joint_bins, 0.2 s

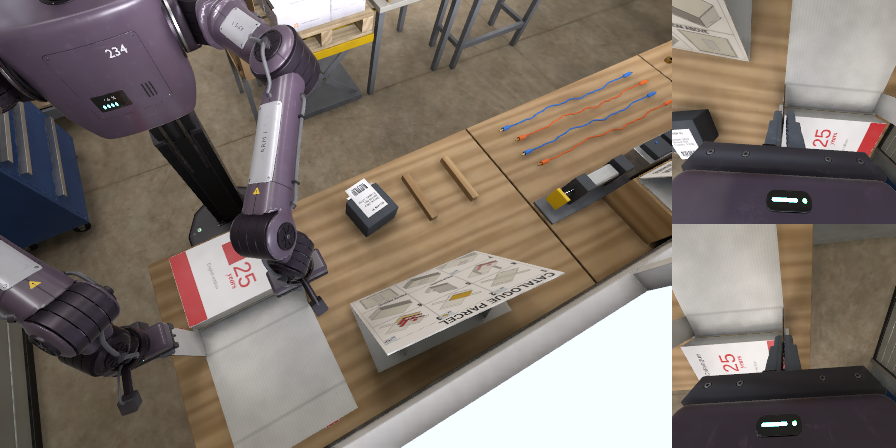R joints 104 12 -120 55 -74 26 133, 627 -142 209, 0 0 -100, 1 -100 0, 2. L joints 104 16 -120 57 -75 25 132, 626 168 210, 0 0 -100, 1 -100 0, 6. Torso joints 836. Base. Camera 803 160 908, -36 19 -91, 45 89 1

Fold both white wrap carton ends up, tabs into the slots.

128 128 128 128 128 128 128 8 128 128 128 129 128 128 128 8 128 128 128 128
